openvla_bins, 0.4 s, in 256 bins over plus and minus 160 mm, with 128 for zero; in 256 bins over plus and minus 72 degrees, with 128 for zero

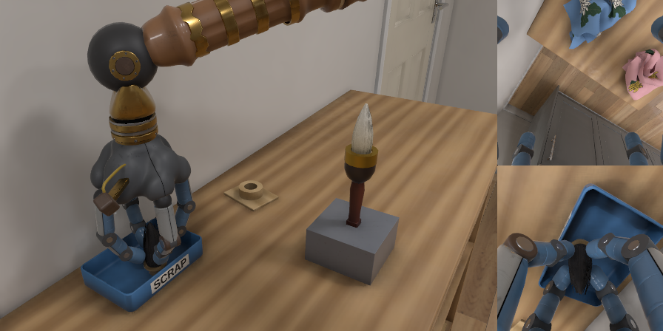R -144 121 653, 2 89 46, -61 -36 71, 28, tips 0 -23 178, 24 0 178, 0 25 178, -24 0 179. L -397 94 192, 2 89 46, 68 -35 64, 195, tips 0 110 179, 110 0 179, 0 -110 179, -110 0 179. Camera 461, -2 -89 -46

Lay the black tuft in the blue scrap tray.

133 94 107 127 127 128 77 128 117 128 139 128 128 128 140 128 118 128 128 128 128 128 128 128 128 255 128 128 128 128 128 128 128 128 128 128 128 128
